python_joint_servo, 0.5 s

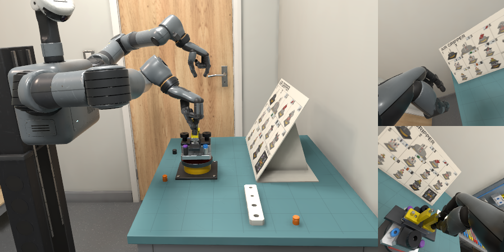R joints 85 51 -77 130 53 -103 102, 502 -37 179, 7 -17 -98, 98 -18 10, 0, tips 14 42 123, 24 49 124, 6 44 70, -13 41 62. L joints 79 104 -57 133 82 -79 70, 510 295 304, 0 0 -100, -95 -30 0, 12, tips 17 -27 123, 25 -66 125, 6 -44 75, -13 -41 67. Torso joints 628. Base. Camera 584 -1019 467, -10 95 -28, 99 8 -6
right.servo_j([1.486, 0.885, -1.352, 2.274, 0.918, -1.797, 1.789])
right.gripper.move(0.000)
right.move_thumb(0.014, 0.042, 0.123)
right.move_index(0.024, 0.049, 0.124)
right.move_middle(0.006, 0.044, 0.070)
right.move_ring(-0.013, 0.041, 0.062)
left.servo_j([1.387, 1.818, -1.002, 2.327, 1.433, -1.384, 1.224])
left.gripper.move(0.012)
left.move_thumb(0.017, -0.027, 0.123)
left.move_index(0.025, -0.066, 0.125)
left.move_middle(0.006, -0.044, 0.075)
left.move_ring(-0.013, -0.041, 0.067)
torso.move(0.628)
base.move(0.000, 0.000, 0.000)

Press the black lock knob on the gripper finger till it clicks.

right.servo_j([1.472, 0.874, -1.386, 2.256, 0.896, -1.775, 1.792])
right.move_thumb(0.018, 0.057, 0.119)
right.move_index(0.023, 0.035, 0.118)
right.move_middle(0.006, 0.044, 0.064)
right.move_ring(-0.013, 0.042, 0.058)
left.servo_j([1.381, 1.801, -1.009, 2.313, 1.420, -1.382, 1.223])
left.move_middle(0.006, -0.043, 0.075)
torso.move(0.629)
